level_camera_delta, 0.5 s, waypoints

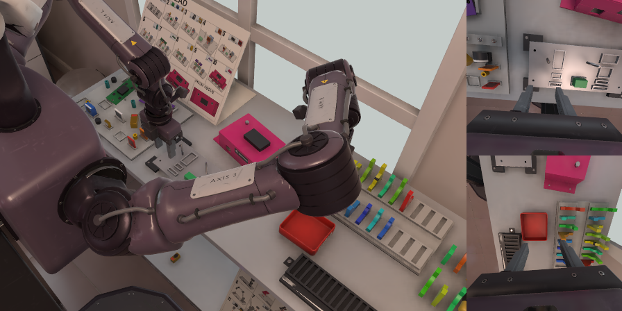R 205 836 628, 0 100 0, 59 0 81, 60. L -187 953 805, 0 100 0, 73 0 -68, 42. Base. Camera 1038, 0 77 63, 100 0 0

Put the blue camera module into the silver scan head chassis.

R499499500500500500500 L361507614500500500501 B500500500
